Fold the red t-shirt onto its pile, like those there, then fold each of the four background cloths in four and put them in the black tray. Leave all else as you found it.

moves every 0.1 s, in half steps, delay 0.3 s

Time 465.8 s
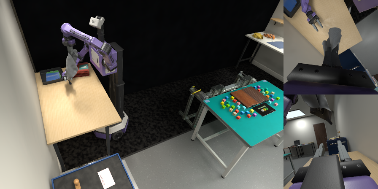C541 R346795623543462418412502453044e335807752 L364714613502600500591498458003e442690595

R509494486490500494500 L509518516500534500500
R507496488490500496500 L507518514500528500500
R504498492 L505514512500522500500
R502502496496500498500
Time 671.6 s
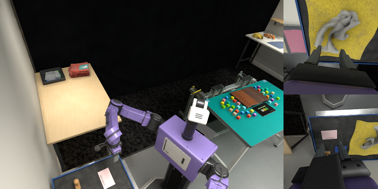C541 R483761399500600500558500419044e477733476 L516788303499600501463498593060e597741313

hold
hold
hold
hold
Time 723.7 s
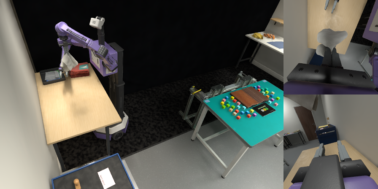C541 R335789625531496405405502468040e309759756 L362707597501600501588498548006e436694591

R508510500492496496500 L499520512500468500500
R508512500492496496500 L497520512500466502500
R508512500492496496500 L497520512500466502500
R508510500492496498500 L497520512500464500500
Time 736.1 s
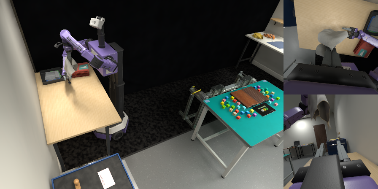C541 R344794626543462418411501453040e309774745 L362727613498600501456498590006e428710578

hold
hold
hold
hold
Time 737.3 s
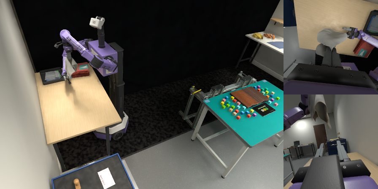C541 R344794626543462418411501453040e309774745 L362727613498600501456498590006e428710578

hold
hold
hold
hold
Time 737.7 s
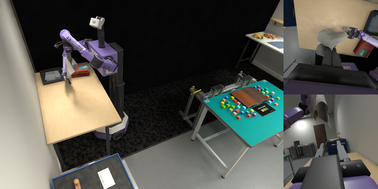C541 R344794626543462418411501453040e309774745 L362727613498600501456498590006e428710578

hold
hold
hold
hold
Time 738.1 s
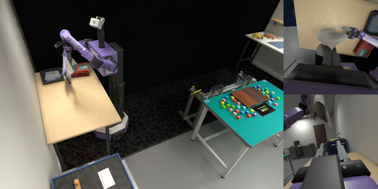C541 R344794626543462418411501453040e309774745 L362727613498600501456498590006e428710578

hold
hold
hold
hold
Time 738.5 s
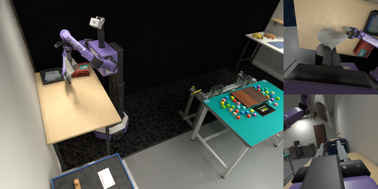C541 R344794626543462418411501453040e309774745 L362727613498600501456498590006e428710578

hold
hold
hold
hold
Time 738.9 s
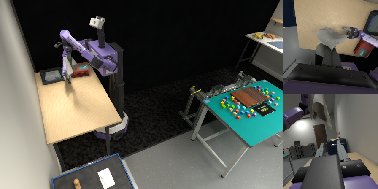C541 R344794626543462418411501453040e309774745 L362727613498600501456498590006e428710578

hold
hold
hold
hold
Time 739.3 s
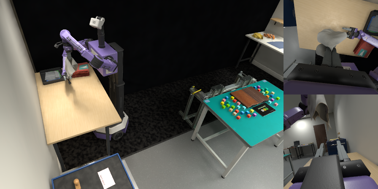C541 R344794626543462418411501453040e309774745 L362727613498600501456498590006e428710578

hold
hold
hold
hold
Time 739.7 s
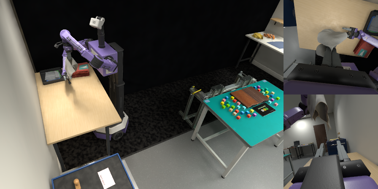C541 R344794626543462418411501453040e309774745 L362727613498600501456498590006e428710578

hold
hold
hold
hold
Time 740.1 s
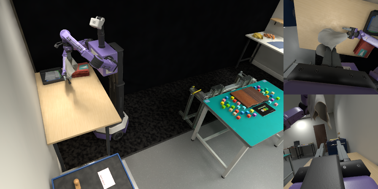C541 R344794626543462418411501453040e309774745 L362727613498600501456498590006e428710578

hold
hold
hold
hold
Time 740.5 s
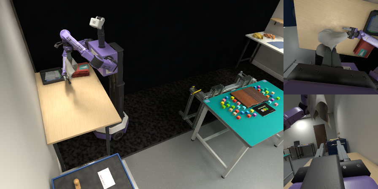C541 R344794626543462418411501453040e309774745 L362727613498600501456498590006e428710578

hold
hold
hold
hold
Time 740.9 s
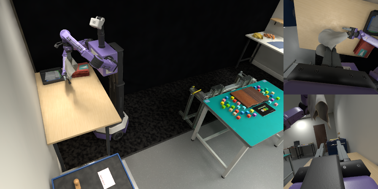C541 R344794626543462418411501453040e309774745 L362727613498600501456498590006e428710578

hold
hold
hold
hold
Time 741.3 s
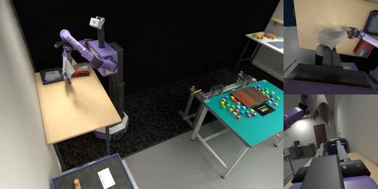C541 R344794626543462418411501453040e309774745 L362727613498600501456498590006e428710578

hold
hold
hold
hold
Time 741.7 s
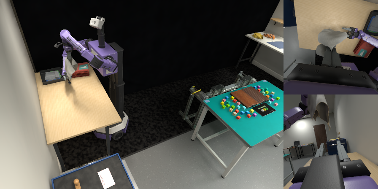C541 R344794626543462418411501453040e309774745 L362727613498600501456498590006e428710578

hold
hold
hold
hold
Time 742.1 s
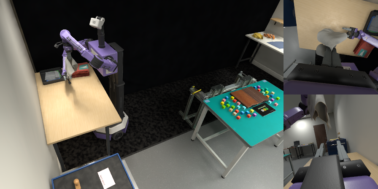C541 R344794626543462418411501453040e309774745 L362727613498600501456498590006e428710578

hold
hold
hold
hold
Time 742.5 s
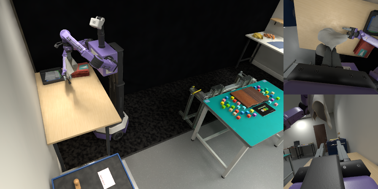C541 R344794626543462418411501453040e309774745 L362727613498600501456498590006e428710578

hold
hold
hold
hold
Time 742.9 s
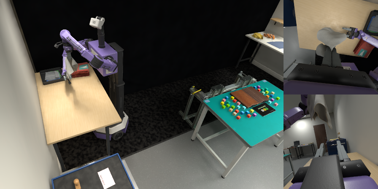C541 R344794626543462418411501453040e309774745 L362727613498600501456498590006e428710578

hold
hold
hold
hold
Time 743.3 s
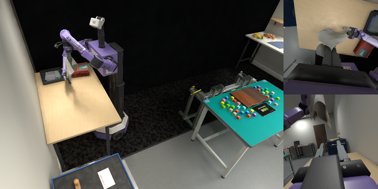C541 R344794626543462418411501453040e309774745 L362727613498600501456498590006e428710578

R500506492496500498484
R503504484492500496500
R503502472488500493500
R504498462486500491500
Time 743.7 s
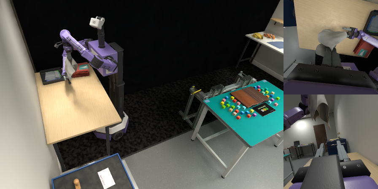C541 R344794626543462418411501454040e309774744 L362727613498600501456498590006e428710578

R506496454483500489500e507528442
R510494450481500489500e511532436
R510490450481500489500
R510488450480500491500
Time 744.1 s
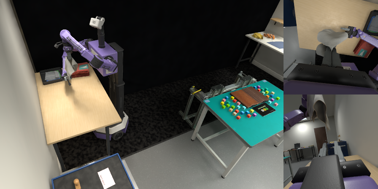C541 R344793621541455421412501453024e310779737 L362727613498600501456498590006e428710578

R510486452482502491500
R512484455484502491500
R512480459486502491500
R512478461486500491500
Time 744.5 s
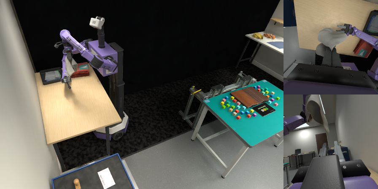C541 R346790612539443427412501453024e313784726 L362727613498600501456498590006e428710578

R512474461488500493500
R512472463490500494500
R512472467490500496500
R511474471492500496500
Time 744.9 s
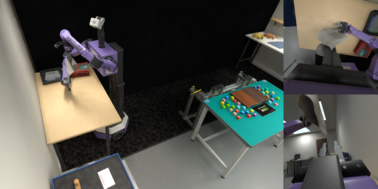C541 R347785605535435433412501453024e316788717 L362727613498600501456498590006e428710578

R509478478
R507484484496500498500
R504494492
hold
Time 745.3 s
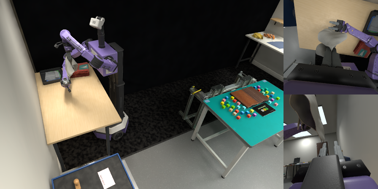C541 R349779599533430437412501453024e318788712 L362727613498600501456498590006e428710578

hold
hold
R500506500
hold
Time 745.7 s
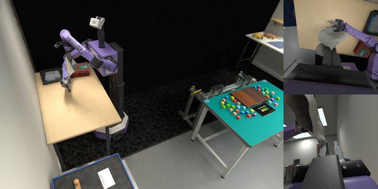C541 R350777598533429438412501453024e319788711 L362727613498600501456498590006e428710578

hold
hold
hold
hold
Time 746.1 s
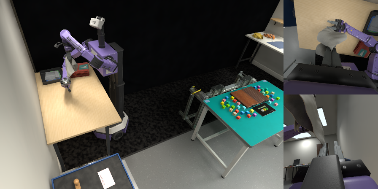C541 R350777598533429438412501453024e319788710 L362727613498600501456498590006e428710578

hold
hold
hold
hold
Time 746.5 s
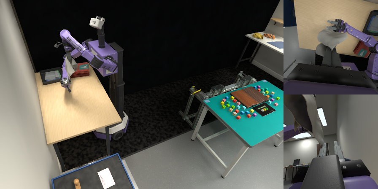C541 R350777598533429438412501453024e319788710 L362727613498600501456498590006e428710578

hold
hold
hold
hold
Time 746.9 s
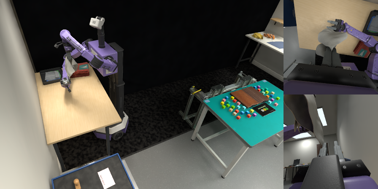C541 R350777598533429438412501453024e319788710 L362727613498600501456498590006e428710578

hold
hold
hold
hold
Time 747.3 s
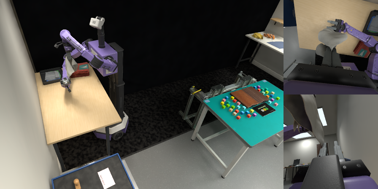C541 R350777598533429438412501453024e319788710 L362727613498600501456498590006e428710578

hold
hold
hold
hold
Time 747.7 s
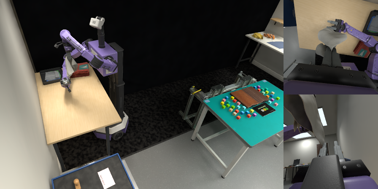C541 R350777598533429438412501453024e319788711 L362727613498600501456498590006e428710578

hold
hold
hold
hold
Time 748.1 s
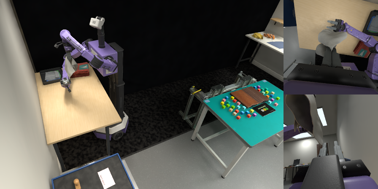C541 R350777598533429438412501453024e319788711 L362727613498600501456498590006e428710578

hold
hold
hold
hold
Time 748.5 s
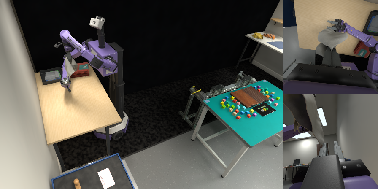C541 R350777598533429438412501453024e319788710 L362727613498600501456498590006e428710578

R506504502
R512504507
R520502509
R523502513
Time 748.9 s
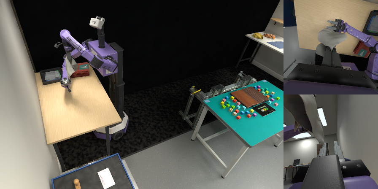C541 R350777598533429438412501453024e319788711 L362727613498600501456498590006e428710578

R523500513
R519500515
R509496516
R501492520
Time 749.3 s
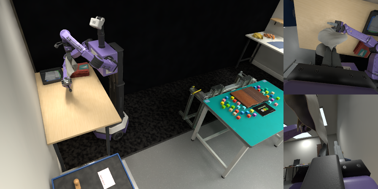C541 R353776599533429438412501453024e318789712 L362727613498600501456498590006e428710578

R493488522
R489488519
R489490517
R489496513
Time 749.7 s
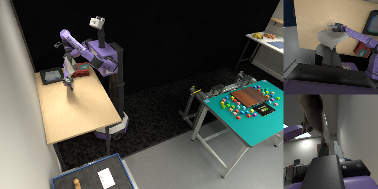C541 R355774602533429438412501453024e317788715 L362727613498600501456498590006e428710578

hold
R498502504
hold
hold
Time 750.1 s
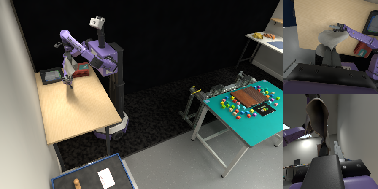C541 R353772605533429438412501453024e315786718 L362727613498600501456498590006e428710578

R500506500
hold
hold
hold
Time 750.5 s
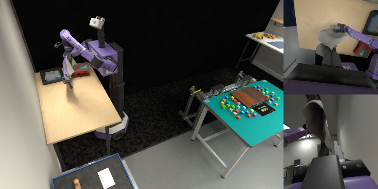C541 R353772606533429438412501453024e315786718 L362727613498600501456498590006e428710578

hold
hold
hold
hold
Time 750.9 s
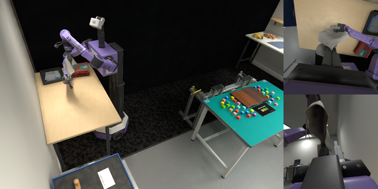C541 R353772605533429438412501453024e315786718 L362727613498600501456498590006e428710578

hold
hold
hold
hold
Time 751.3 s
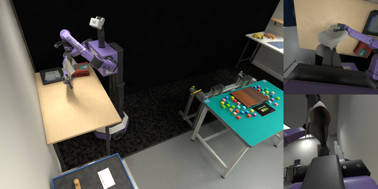C541 R353772605533429438412501453024e315786718 L362727613498600501456498590006e428710578

hold
hold
hold
hold
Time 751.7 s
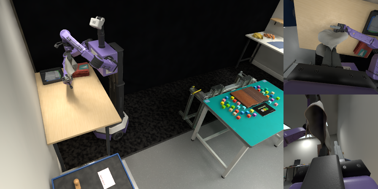C541 R353772605533429438412501453024e315786718 L362727613498600501456498590006e428710578

hold
hold
hold
hold
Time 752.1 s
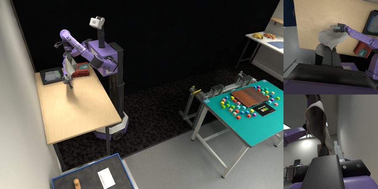C541 R353772605533429438412501453024e315786718 L362727613498600501455498590006e428710578

hold
hold
hold
hold
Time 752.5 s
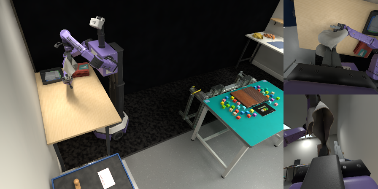C541 R353772605533429438412501453024e315786718 L362727613498600501456498590006e428710578

hold
hold
hold
hold
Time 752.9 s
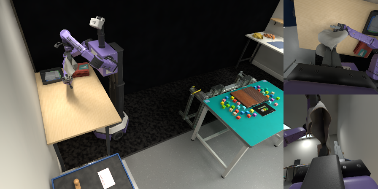C541 R353772605533429438412501453024e315786718 L362727613498600501456498590006e428710578

hold
hold
hold
hold
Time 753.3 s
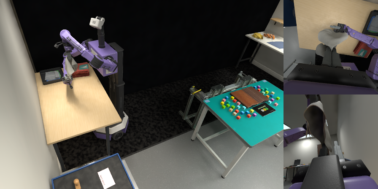C541 R353772605533429438412501453024e315786718 L362727613498600501456498590006e428710578

R500506500500500500476
hold
hold
hold
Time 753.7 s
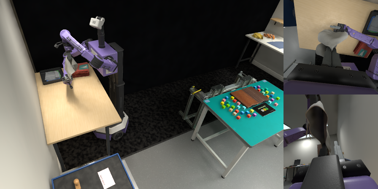C541 R353772605533429438412501453021e315786718 L362727613498600501456498590006e428710578

hold
hold
hold
hold
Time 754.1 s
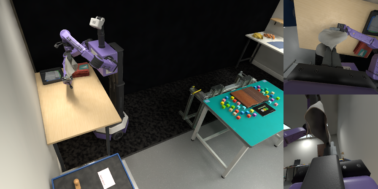C541 R353772605533429438412501453002e315786718 L362727613498600501456498590006e428710578

hold
hold
hold
hold
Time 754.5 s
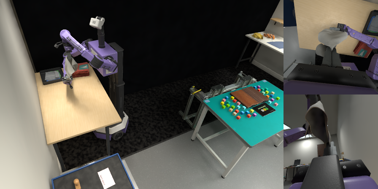C541 R353772605533429438412501453002e315786718 L362727613498600501456498590006e428710578

hold
hold
hold
hold
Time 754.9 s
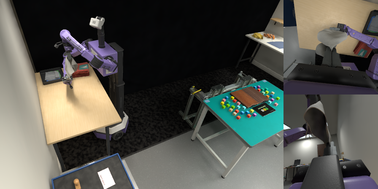C541 R353772605533429438412501453002e315786718 L362727613498600501456498590006e428710578

hold
hold
hold
hold
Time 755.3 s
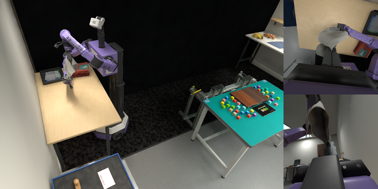C541 R353772605533429438412501453002e315786718 L362727613498600501456498590006e428710578

hold
hold
hold
hold
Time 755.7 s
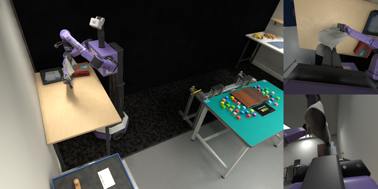C541 R353772605533429438412501453002e315786718 L362727613498600501456498590006e428710578

hold
hold
hold
hold
